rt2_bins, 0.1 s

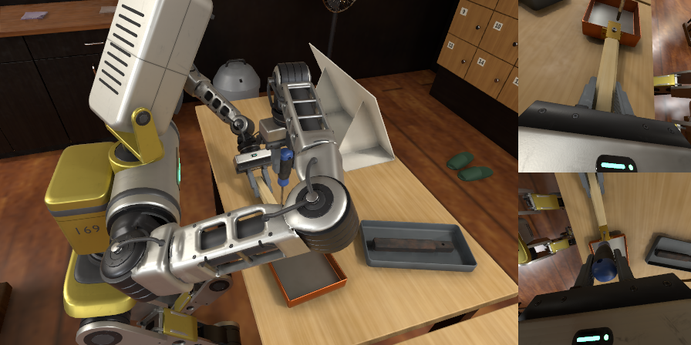R 344 11 234, 0 0 -100, 98 20 0, 33. L 320 131 34, 16 -81 -57, -98 -19 0, 29. Base. Camera 177 -550 732, 14 73 -67, 98 -18 1

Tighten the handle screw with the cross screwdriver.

0 128 128 127 128 128 128 201 128 128 128 128 128 128 254 128 128 128
